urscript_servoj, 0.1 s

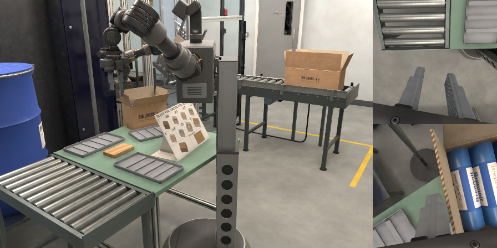R joints 98 45 -121 69 -63 -8 -14, 639 -540 268, 24 -30 -92, -78 -63 0, 0. L joints 155 53 -126 131 -81 39 -65, 363 368 528, 0 0 -100, -70 -71 0, 30. Torso joints 883. Base. Camera -94 1712 826, 11 -94 -32, -99 -11 -2
servoj([1.7075, 0.7862, -2.1069, 1.1983, -1.0973, -0.1399, -0.2447]) # right
rq_move(255) # right
servoj([2.7049, 0.9233, -2.2078, 2.2947, -1.4221, 0.6793, -1.1406]) # left
rq_move(185) # left
set_torso([0.883])
set_base([0.000, 0.000, 0.0000])

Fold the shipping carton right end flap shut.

servoj([1.7206, 0.8870, -2.1290, 1.3031, -1.0680, -0.1829, -0.2528]) # right
servoj([2.7061, 0.9254, -2.2074, 2.2985, -1.4218, 0.6790, -1.1381]) # left
set_base([0.000, 0.000, 0.0002])
